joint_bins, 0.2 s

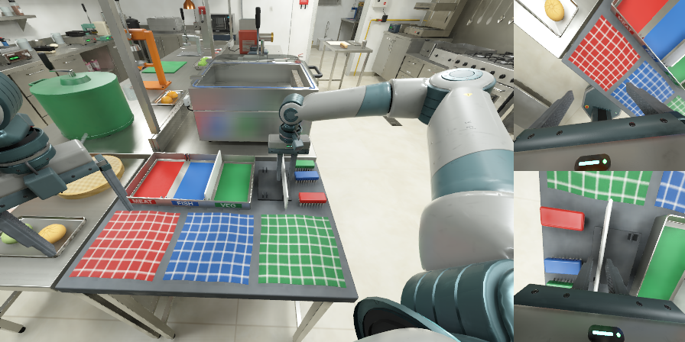R joints 106 56 -115 107 95 -76 75, 573 -354 44, 0 0 -100, 45 89 0, 30. L joints 96 40 -74 123 -76 104 -73, 481 170 194, 0 0 -100, 38 -92 0, 128. Torso joints 687. Base. Camera 132 -36 540, 68 -32 -66, -42 -91 0

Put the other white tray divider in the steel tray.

128 128 128 128 128 128 128 2 128 128 128 128 128 128 128 255 128 128 128 128
